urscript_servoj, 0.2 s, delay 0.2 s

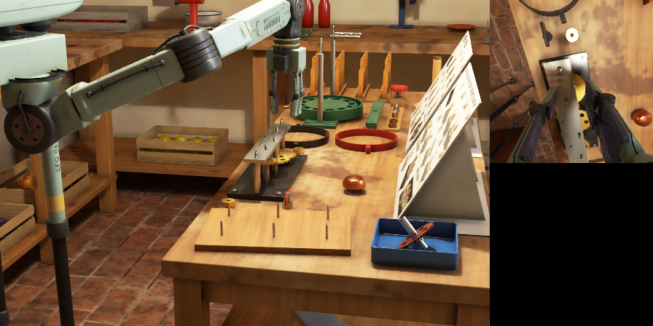R joints -26 113 -91 66 -68 99 -6, 519 528 147, -1 -1 -100, 99 16 -1, 42. Torso joints 588. Base. Camera 1512 -1152 603, -53 80 -29, 84 55 -1
servoj([-0.4457, 1.9738, -1.5842, 1.1577, -1.1807, 1.7242, -0.1054])
rq_move(166)
set_torso([0.588])
set_base([0.000, 0.000, 0.0000])

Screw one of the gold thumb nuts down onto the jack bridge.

servoj([-0.7460, 1.8820, -1.6974, 0.7813, -1.2628, 1.7052, -0.0529])
set_base([0.000, 0.000, 0.0001])
